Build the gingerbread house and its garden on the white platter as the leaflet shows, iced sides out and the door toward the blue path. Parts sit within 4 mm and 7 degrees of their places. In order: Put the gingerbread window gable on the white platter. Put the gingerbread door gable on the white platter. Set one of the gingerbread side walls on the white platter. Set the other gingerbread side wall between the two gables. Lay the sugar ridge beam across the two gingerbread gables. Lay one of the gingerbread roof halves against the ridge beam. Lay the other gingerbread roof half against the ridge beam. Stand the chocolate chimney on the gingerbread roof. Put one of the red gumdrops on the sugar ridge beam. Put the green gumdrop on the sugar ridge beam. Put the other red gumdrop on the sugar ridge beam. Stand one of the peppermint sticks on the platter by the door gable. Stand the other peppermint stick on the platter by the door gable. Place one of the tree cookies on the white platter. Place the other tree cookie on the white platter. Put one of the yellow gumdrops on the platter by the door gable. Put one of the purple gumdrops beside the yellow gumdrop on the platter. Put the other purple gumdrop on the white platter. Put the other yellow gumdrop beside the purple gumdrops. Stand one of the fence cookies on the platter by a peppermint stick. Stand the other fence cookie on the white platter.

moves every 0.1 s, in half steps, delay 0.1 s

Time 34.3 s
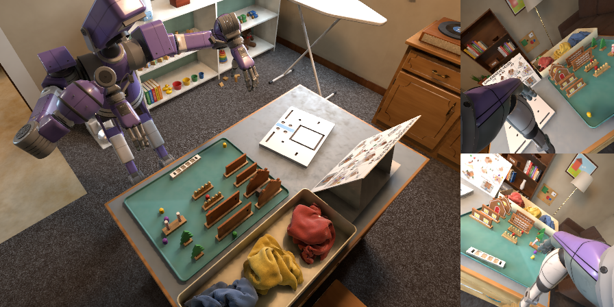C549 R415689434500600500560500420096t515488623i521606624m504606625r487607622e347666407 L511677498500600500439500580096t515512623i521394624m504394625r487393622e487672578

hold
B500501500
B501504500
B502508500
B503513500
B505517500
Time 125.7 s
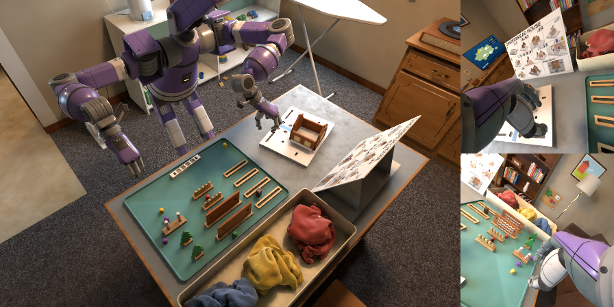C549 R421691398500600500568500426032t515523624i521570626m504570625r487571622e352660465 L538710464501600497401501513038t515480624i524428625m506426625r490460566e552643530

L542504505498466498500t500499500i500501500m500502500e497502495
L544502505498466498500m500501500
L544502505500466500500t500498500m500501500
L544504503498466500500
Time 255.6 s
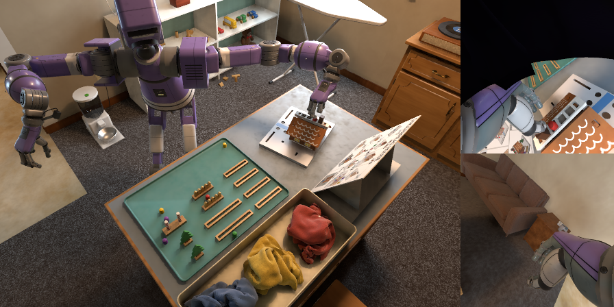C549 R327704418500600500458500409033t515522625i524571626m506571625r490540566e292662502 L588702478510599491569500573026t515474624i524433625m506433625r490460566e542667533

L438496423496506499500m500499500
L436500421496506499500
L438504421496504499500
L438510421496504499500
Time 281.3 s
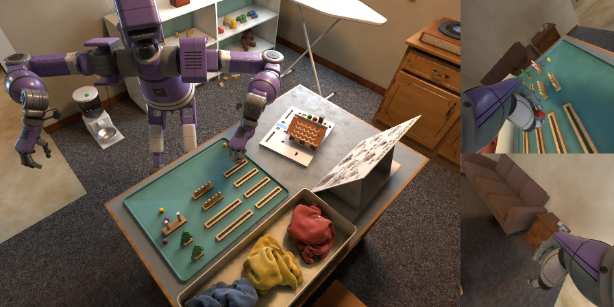C549 R327705418500600500458500409033t515522625i524571626m506571625r490540566e292662502 L510717432513599489565500576010t515465624i523440625m506441625r490457556e543674525

L574472559501486496500e481532564
L574472559501486496500
L570470558501486496500
L569468560501486496500
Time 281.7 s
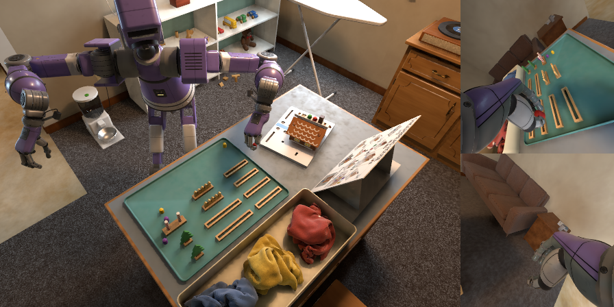C549 R327705418500600500458500409033t515522625i524571626m506571625r490540566e292663502 L526711444516598489557500582010t515465624i523440625m506441625r490457556e539682538

L568472558501486496500
L570476556501486496500
L571480560501486496500
L571486560501488496500
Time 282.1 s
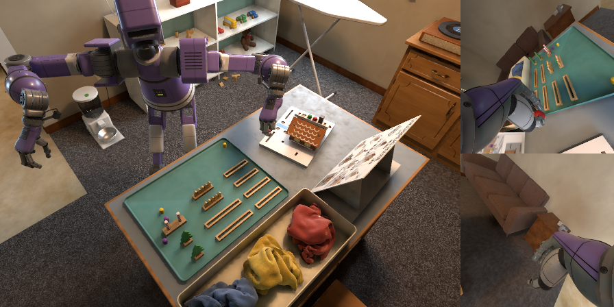C549 R327705418500600500458500409033t515522625i524571626m506571625r490540566e292663502 L540705457519598491547499588010t515465624i523440625m506441625r490457556e534687547

L571488560501490496500
L574490559501490496500e486498522
L575496561500490498500
L573500563502490498500
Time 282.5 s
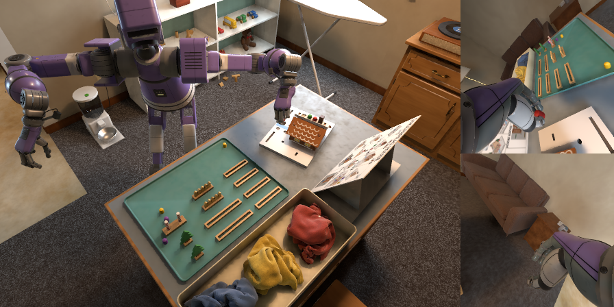C549 R327705418500600500458500409033t515522625i524571626m506571625r490540566e292662502 L556702470522597492540498592010t515465624i523440625m506441625r490457556e531689553

L573500565501490496500
L573498563501492496500
L568504556500492498500
L557512546500492498500
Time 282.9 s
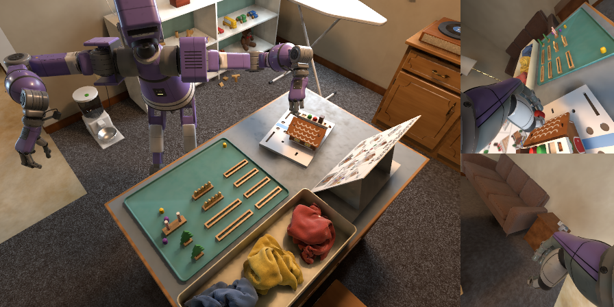C549 R327705418500600500458500409033t515522625i524571626m506571625r490540566e292662502 L571702484524597493534498594010t515465624i523440625m506441625r490457556e529689556

L540524531
L521534518
L507530505
L502520502t500491498i500504499
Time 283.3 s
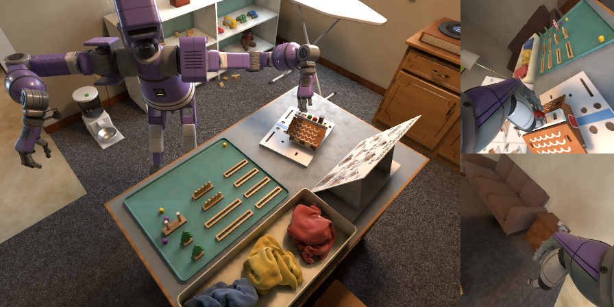C549 R327705418500600500458500409033t515522625i524571626m506571625r490540566e292662502 L580707491525597494531498595010t515465624i523440625m506441625r490457556e528690556

L500510500
hold
hold
hold
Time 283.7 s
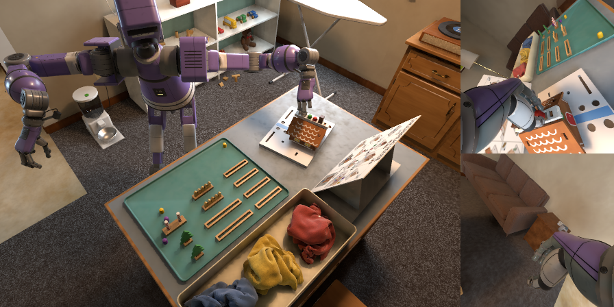C549 R327705418500600500458500409033t515522625i524571626m506571625r490540566e292662502 L581710491525597494531498595010t515465624i524440625m506440625r490457556e527691557

hold
L500500498502500500500
L501504494508500501500
L501508494508500503500
L501506496
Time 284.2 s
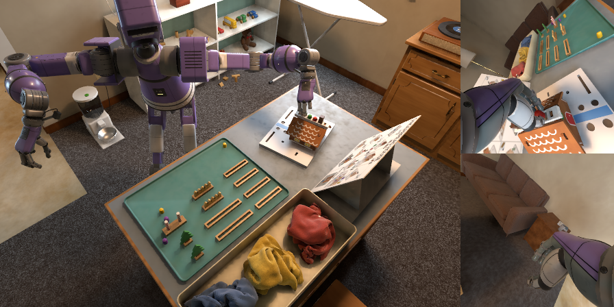C549 R327705418500600500458500409033t515522625i524571626m506571625r490540566e292662502 L581710490524597498531495595010t515465624i524440625m506440625r490457556e528691556

L500504500
L500506500
L498506500
hold
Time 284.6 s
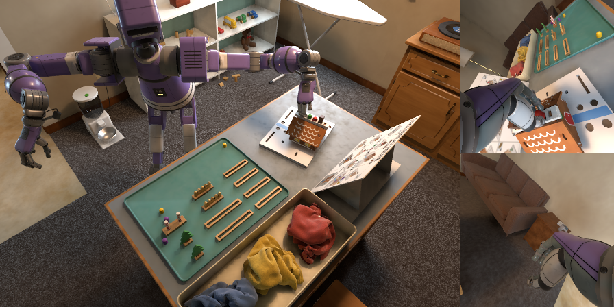C549 R327705418500600500458500409033t515522625i524571626m506571625r490540566e292662502 L581711490524597498531494595010t515465624i524440625m506440625r490457556e528690556

L498500500
L496500499
L498502500499500504500
L502502500498500510500
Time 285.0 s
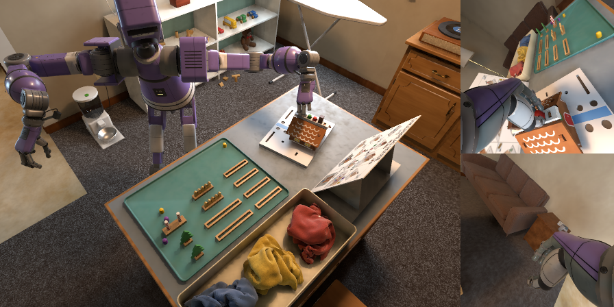C549 R327705418500600500458500409033t515522625i524571626m506571625r490540566e292662502 L580712490523597498531495595010t515465625i524440625m506441625r490457556e528691556

L504502501497500516500
L506502501497500518500
L506502501497500516500
L506500501498500514500
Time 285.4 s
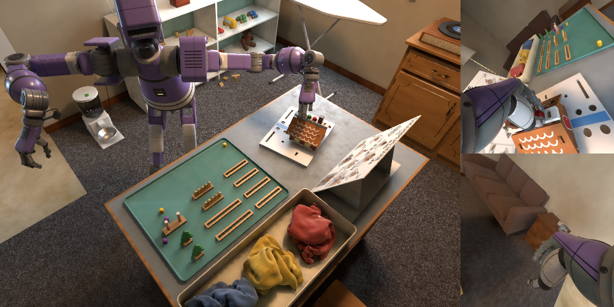C549 R327705418500600500458500409033t515522625i524571626m506571625r490540566e292662502 L581712490513599496531500595010t515465625i524440625m506441625r490457556e530690554

L504502501498500510500
hold
L502502500
hold
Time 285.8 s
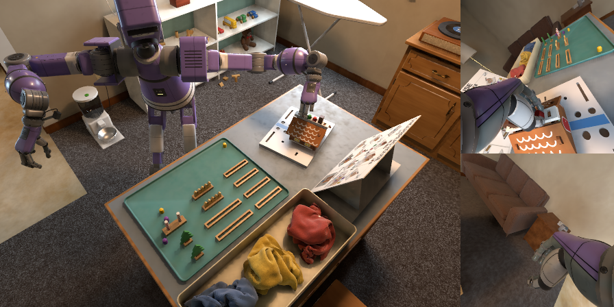C549 R327705418500600500458500409033t515522625i524571626m506571625r490540566e292662502 L581713490507600495531502595010t515465625i524440625m506441625r490457556e531689552

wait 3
L500502500
hold
Lt500493498i499503499m500503499
Lt500498500i500501500m500501500
Lt500501500i500499500m500499500
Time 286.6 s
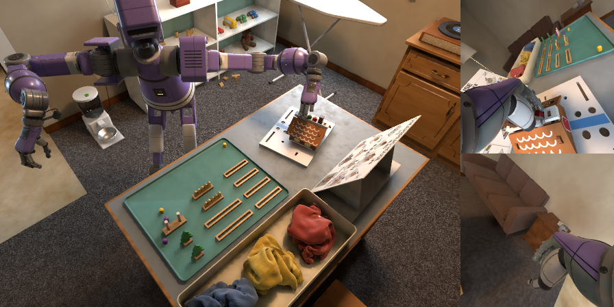C549 R327705418500600500458500409033t515522625i524571626m506571625r490540566e292662502 L581713490507600495531502595010t515465625i524440625m506440625r490457556e531689552

Lt500501500i500498500m500499500
Lt500502500i500497500m500498500
Lt500502500i500497500m500497500
Lt500506500i500494500m500494500r500501502
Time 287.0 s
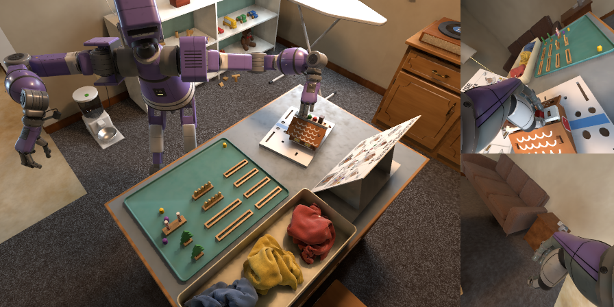C549 R327705418500600500458500409033t515522625i524571626m506571625r490540566e292662502 L581713490507600495531502595014t515468625i524437625m506439625r490457556e531689552

Li500496500m500493500r500501505
Lr500501505
Lr500501506
Lm500501500r500501505
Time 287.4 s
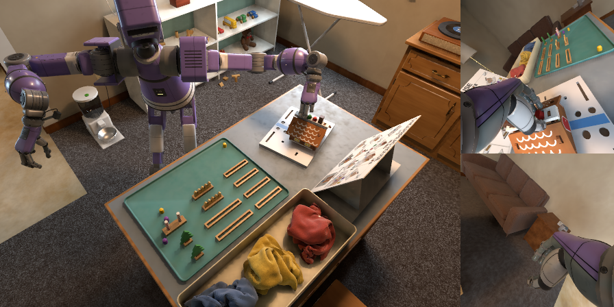C549 R327705418500600500458500409033t515522625i524571626m506571625r490540566e292662502 L581713490507600495531502595025t515473625i524433625m506432625r490458561e531689552

Lr500501504
hold
hold
L500496502
L498488502
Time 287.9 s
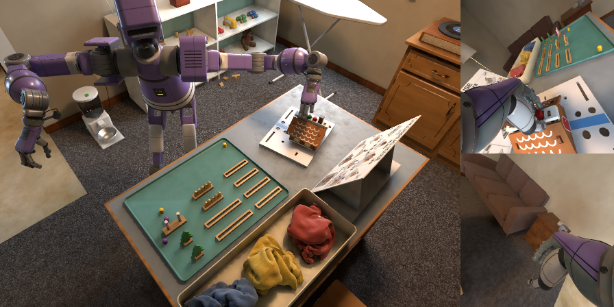C549 R327705418500600500458500409033t515522625i524571626m506571625r490540566e292662502 L581713490507600495531502595025t515473625i524433625m506433625r490460565e531689552

L498478500
L500472498m500499500
L498468498
L494468497t500501499i500499500
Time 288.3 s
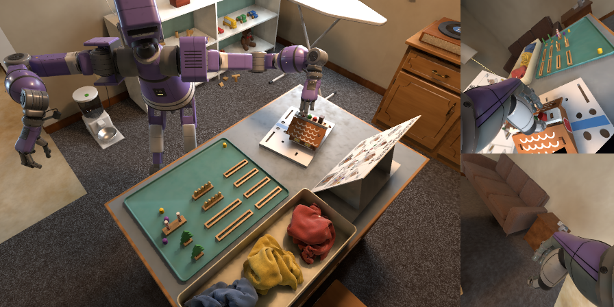C549 R327705418500600500458500409033t515522625i524571626m506571625r490540566e292662502 L581709490507600495531502595025t515473625i524433625m506433625r490460565e532688551

L495472495
L495478495e504486503
Lt500501500
hold
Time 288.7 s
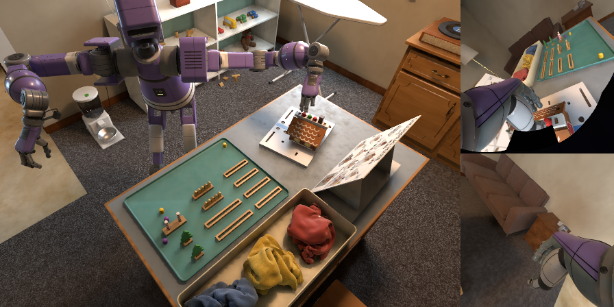C549 R327705418500600500458500409033t515522625i524571626m506571625r490540566e292662502 L580703490507600495531502595027t515474624i524432625m506432625r490460565e533685551

hold
L500500500
hold
L499500496
L496504487500500502500
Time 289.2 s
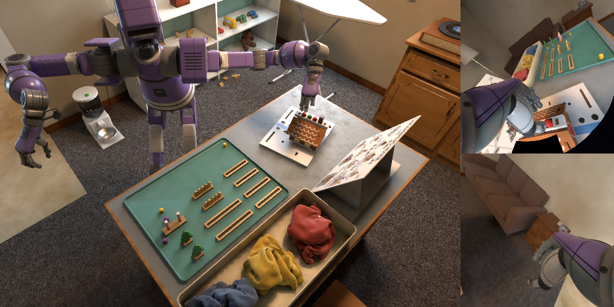C549 R327705418500600500458500409033t515522625i524571626m506571625r490540566e292662502 L580703489507600495531502595027t515474624i524432625m506432625r490460565e533685551

L492510474499502504500
L486514459499502504500e507512479
L481516444499504506500
L473516431499504508500e512514465
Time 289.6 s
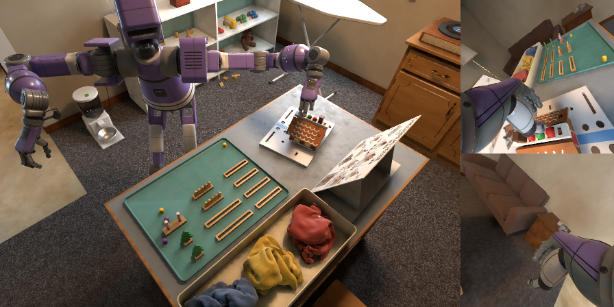C549 R327705418500600500458500409033t515522625i524571626m506571625r490540566e292662502 L578704484505600495532503595027t515474624i524432625m506432625r490460565e534686549

L466516422499506508500e511516459
L458514410499506508500
L453510405499506508500e512510451
L444506398497508508500e513512445
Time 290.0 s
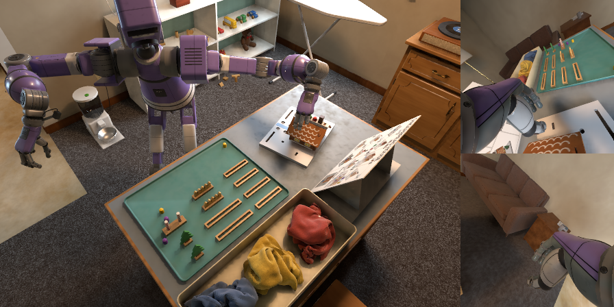C549 R327704418500600500458500409033t515522625i524571626m506571625r490540566e292662502 L570708465498600495536506593027t515474624i524432625m506432625r490460565e537688540

L436500394497508506500e512506441
L432496396499508504500e512498441
L429488401500506502500e511492443
L424484405500506502500e511488443
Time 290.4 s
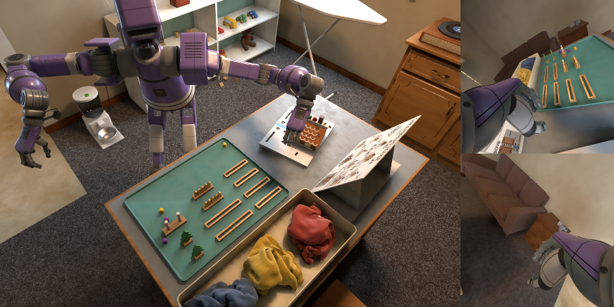C549 R327705418500600500458500409033t515522625i524571626m506571625r490540566e292662502 L556708443494600495541507591027t515474624i524432625m506432625r490460566e539689528

L421478412e509480445
L425478423498504500500e508474453
L428476432498502498500e507468457
L436478445500500498500e506468462
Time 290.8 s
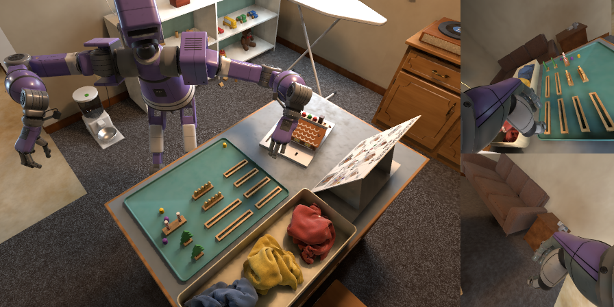C549 R327705418500600500458500409033t515522625i524571626m506571625r490540566e292662502 L540703425494600495544507590027t515474624i524432625m506432625r490460566e542684516

L443476454501496496500e505464470
L451480464501494496500e504464476
L460482473499494496500
L469488481500492498500e503464492
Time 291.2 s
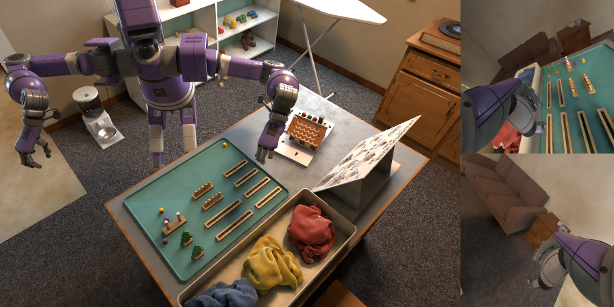C549 R327705418500600500458500409033t515522625i524571626m506571625r490540566e292662502 L529699416498600497541504591027t515474624i524432625m506432625r490460566e543675509

L478488488500490498500e503468496
L485490492500488498500e502470500
L490494496500488498500
L496496499500488500500
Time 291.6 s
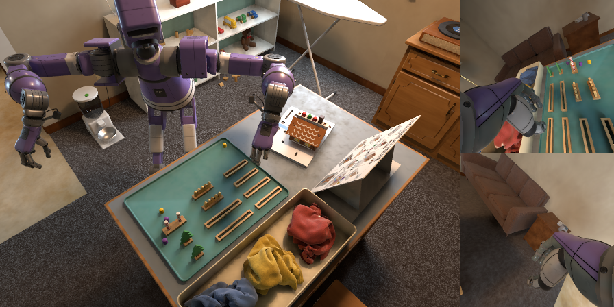C549 R327704418500600500458500409033t515522625i524571626m506571625r490540566e292662502 L524696414500600497534503594027t515474624i524432625m506432625r490460566e544668508

Re500498500 L499500504500488500500e502470514
L503498505500488500500e502468514
L503498507500490502500e502478512
L505498505500492502500
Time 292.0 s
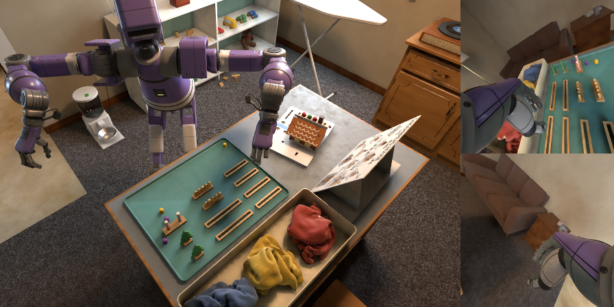C549 R327705418500600500458500409033t515522625i524571626m506571625r490540566e292662502 L524696415500600498527502596027t515474624i524432625m506432625r490460566e544662511

L503500505500494502500
L501504504e501496506
L502500502500498500500
hold
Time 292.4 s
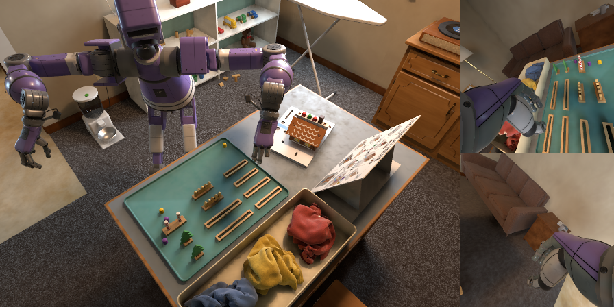C549 R327705418500600500458500409033t515522625i524571626m506571625r490540566e292662502 L525696416499600498522502597027t515474624i524432625m506432625r490460566e544659513

hold
hold
L490502496
L477504490
L459510479
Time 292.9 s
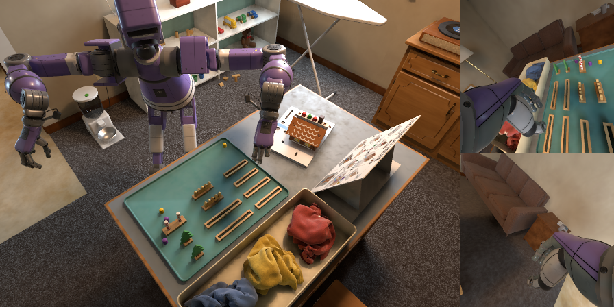C549 R327705418500600500458500409033t515522625i524571626m506571625r490540566e292662502 L524696416499600497522503598027t515474624i524432625m506432625r490460566e544660512

L442516468
L428522460e485576431
L420524457
L414522456
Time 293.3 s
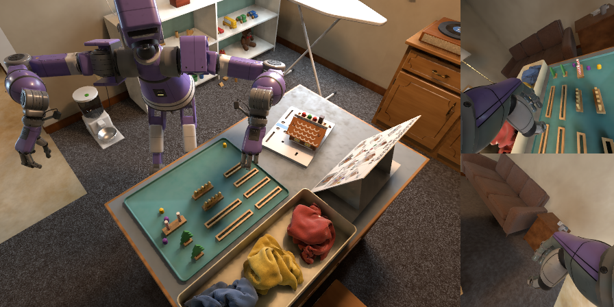C549 R327705418500600500458500409033t515522625i524571626m506571625r490540566e292662502 L513700410499600498522503598027t515474624i524432625m506432625r490460566e542673502

L414522458
L412522457
L414524458
L410526453
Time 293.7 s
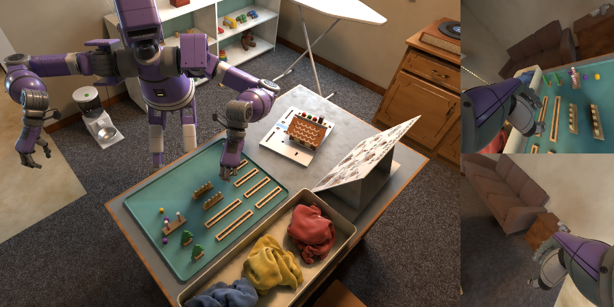C549 R327705418500600500458500409033t515522625i524571626m506571625r490540566e292662502 L495704400499600498522502598027t515474624i524432625m506432625r490460566e535685485

L412526453
L412524455
L412524455
L412526455
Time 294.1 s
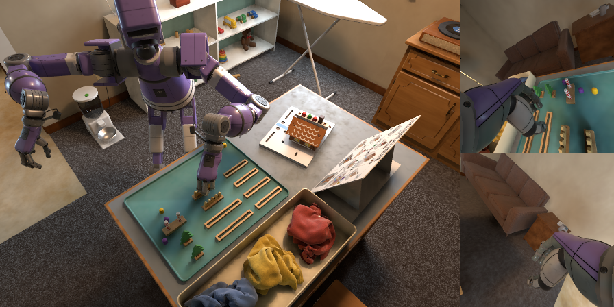C549 R327705418500600500458500409033t515522625i524571626m506571625r490540566e292662502 L476710391499600498522502598027t515474624i524432625m506432625r490460566e523692470

L414530456
L426536460
L438544468
L457546479
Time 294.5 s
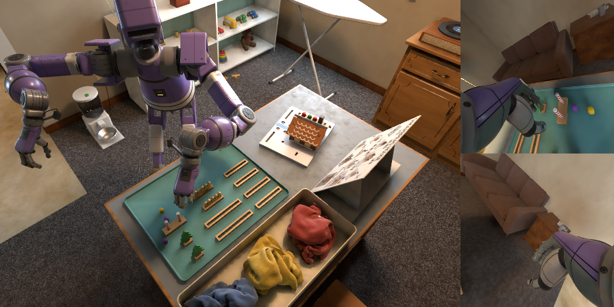C549 R327705418500600500458500409033t515522625i524571626m506571625r490540566e292662502 L458716381500600498522502598027t515474624i524432625m506432625r490460566e509696459

L474542488
L487534494
L495520495
L498510498
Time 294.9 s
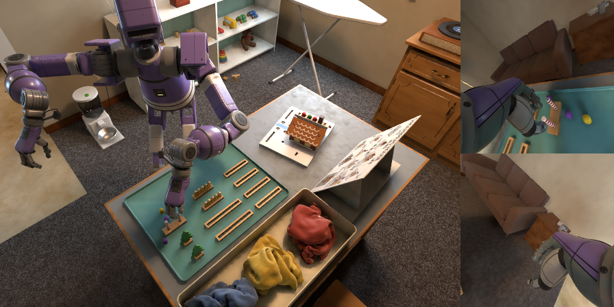C549 R327705418500600500458500409033t515522625i524571626m506571625r490540566e292662502 L452725378500600498522502598027t515474624i524432625m506432625r490460566e504700457

hold
hold
hold
hold
L502506498
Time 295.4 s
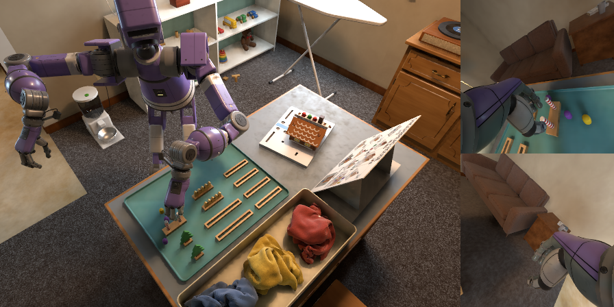C549 R327705418500600500458500409033t515522625i524571626m506571625r490540566e292662502 L451726378499600497522503598027t515474624i524432625m506432625r490460566e503701458

L502510498
L504516499
L504520499498500500500e507502507
L502522500
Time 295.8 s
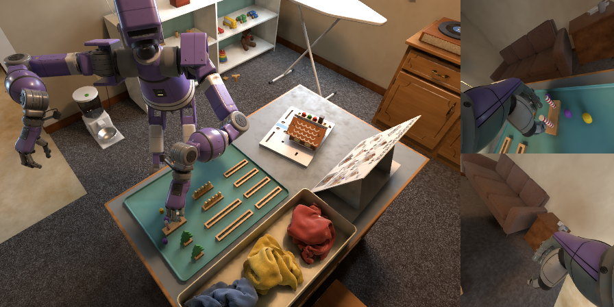C549 R327705418500600500458500409033t515522625i524571626m506571625r490540566e292662502 L452729377499600497522503598027t515474624i524432625m506432625r490460566e503702458

L500518500
L500514500
L498508498
L498504500
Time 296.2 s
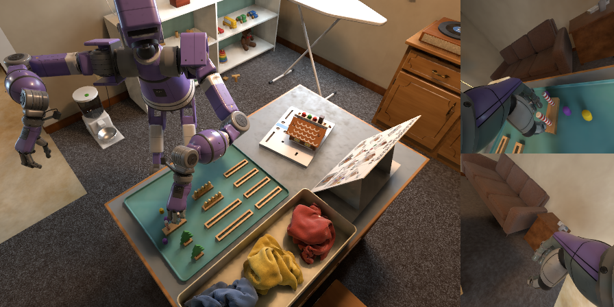C549 R327705418500600500458500409033t515522625i524571626m506571625r490540566e292662502 L452732377500600497522503598027t515474624i524432625m506432625r490460566e504702459

L500502500
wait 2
Lt500498500i500502500m500502500
Lt500496500i500504500m500504500
Lt500496500i500504500m500504500
